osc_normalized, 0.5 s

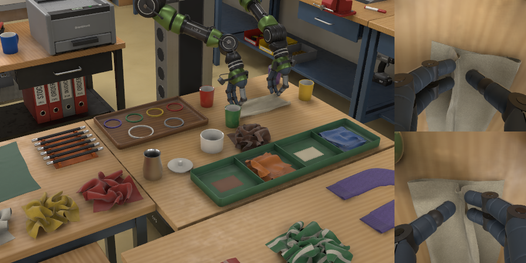R 345 -30 37, 0 1 -100, -100 0 0, 11, tips 0 -14 145, 12 13 146, -12 14 146. L 334 182 37, 0 -12 -99, 100 5 -1, 11, tips 0 15 145, 12 -14 146, -12 -13 146. Base. Camera 1860 -1159 1003, -73 46 -50, 52 85 1

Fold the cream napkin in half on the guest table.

[-0.002, -0.001, -0.057, 0.000, 0.000, 0.000, 0.79, 0.000, 0.000, 0.000, 0.000, 0.000, 0.000, 0.000, 0.000, 0.000, 0.000, 0.000, -0.053, 0.000, 0.000, 0.000, 0.82, 0.000, 0.000, 0.000, 0.000, 0.000, 0.000, 0.000, 0.000, 0.000, 0.000, 0.000, 0.000]
